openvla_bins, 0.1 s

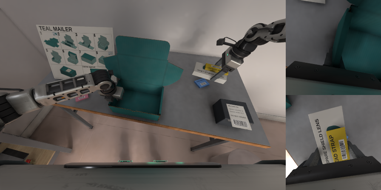R 377 -117 553, -19 48 86, 41 -76 51, 83. L -145 20 586, 4 37 93, 98 17 -11, 9. Base. Head 0 56. Camera 520, 0 -56 -83

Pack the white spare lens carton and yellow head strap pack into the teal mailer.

127 127 128 128 128 128 181 127 128 128 128 128 128 16 128 128 128 128 128
